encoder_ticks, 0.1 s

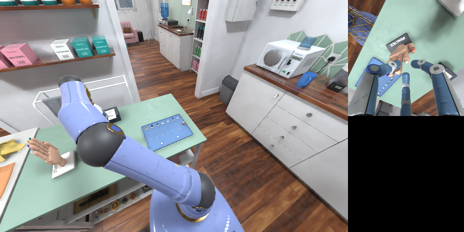R joints -61 44 -54 67 35 85 4, 520 298 248, 1 1 -100, 99 15 1, 27, tips 0 -21 147, 18 11 147, -18 11 147. Torso joints 526. Base. Camera 12 117 731, 62 -30 -72, -43 -90 0
1352,2545,1429,2805,2444,3012,2094,27,0,-21,147,18,11,147,-18,11,147,526,0,0,2048

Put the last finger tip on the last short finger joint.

1365,2514,1410,2801,2428,3046,2126,28,0,-22,147,20,11,147,-19,11,147,526,0,0,2048
